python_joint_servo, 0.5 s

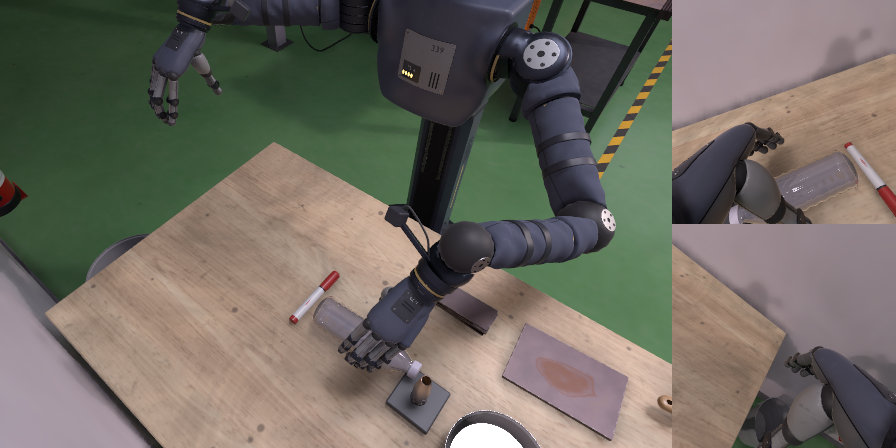R joints 90 52 -57 105 -111 97 -135, 555 -255 262, 0 0 -100, 100 0 0, 96, tips 15 -12 123, 21 106 124, 4 106 125, -13 107 122, -28 104 102. L joints 55 43 -38 90 59 -71 39, 651 233 93, 2 -38 -93, -100 -4 0, 96, tips 15 10 123, 21 -103 125, 4 -105 125, -12 -105 122, -28 -103 103. Torso joints 682. Camera 919 393 748, -48 -40 -78, -62 78 -1
right.servo_j([1.566, 0.909, -0.995, 1.833, -1.932, 1.699, -2.353])
right.gripper.move(0.096)
right.move_thumb(0.015, -0.012, 0.123)
right.move_index(0.021, 0.106, 0.124)
right.move_middle(0.004, 0.106, 0.125)
right.move_ring(-0.013, 0.107, 0.122)
right.move_little(-0.028, 0.104, 0.102)
left.servo_j([0.955, 0.752, -0.660, 1.570, 1.030, -1.245, 0.677])
left.gripper.move(0.096)
left.move_thumb(0.015, 0.010, 0.123)
left.move_index(0.021, -0.103, 0.125)
left.move_middle(0.004, -0.105, 0.125)
left.move_ring(-0.012, -0.105, 0.122)
left.move_little(-0.028, -0.103, 0.103)
torso.move(0.682)

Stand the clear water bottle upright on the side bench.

right.servo_j([1.566, 0.909, -0.995, 1.834, -1.932, 1.700, -2.352])
left.servo_j([0.837, 0.754, -0.669, 1.555, 0.982, -1.124, 0.661])
left.gripper.move(0.083)
left.move_thumb(0.015, 0.002, 0.125)
left.move_index(0.021, -0.098, 0.126)
left.move_middle(0.004, -0.099, 0.125)
left.move_ring(-0.012, -0.098, 0.122)
left.move_little(-0.028, -0.098, 0.105)
